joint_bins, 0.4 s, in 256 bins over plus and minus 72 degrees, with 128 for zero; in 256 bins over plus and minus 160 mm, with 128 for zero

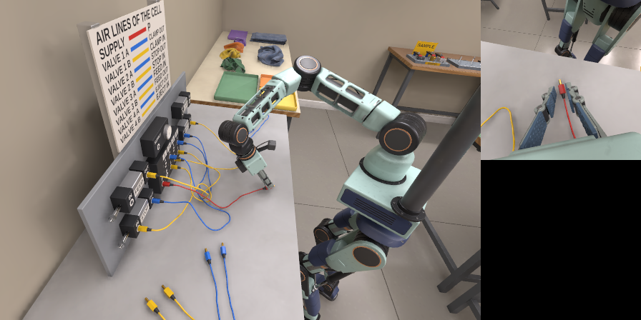R joints 2 75 73 99 -63 100 -153, 337 219 45, -23 -48 -85, -90 44 0, 25. Torso joints 389. Base. Camera 3 850 692, 46 -63 -62, -76 -64 8

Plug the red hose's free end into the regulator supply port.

127 131 125 128 126 125 129 46 128 128 128 128
